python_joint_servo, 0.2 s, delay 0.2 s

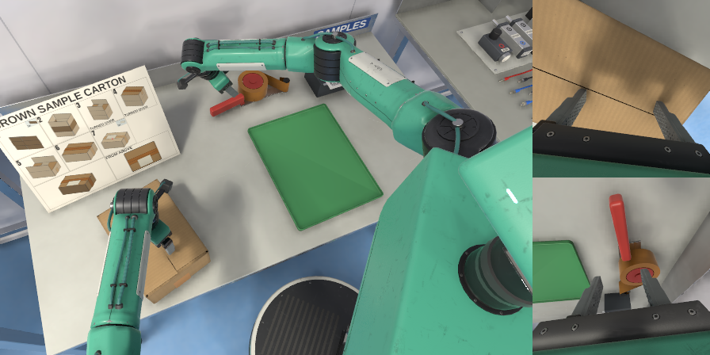R joints 62 44 -74 59 55 -99 -42, 640 -538 135, -27 -41 -87, 83 -56 1, 57. L joints 68 12 -89 75 70 -81 -42, 611 -11 117, 0 0 -100, -96 29 0, 100. Torso joints 782. Base. Camera 295 192 1051, 11 -46 -88, -93 -36 7
right.servo_j([1.089, 0.774, -1.287, 1.028, 0.958, -1.723, -0.724])
right.gripper.move(0.057)
left.servo_j([1.184, 0.208, -1.559, 1.318, 1.216, -1.410, -0.724])
left.gripper.move(0.100)
torso.move(0.782)
base.move(0.000, 0.000, 0.000)

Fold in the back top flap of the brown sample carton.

right.servo_j([1.092, 0.700, -1.349, 0.872, 0.882, -1.732, -0.775])
left.servo_j([1.179, 0.205, -1.560, 1.311, 1.220, -1.409, -0.731])
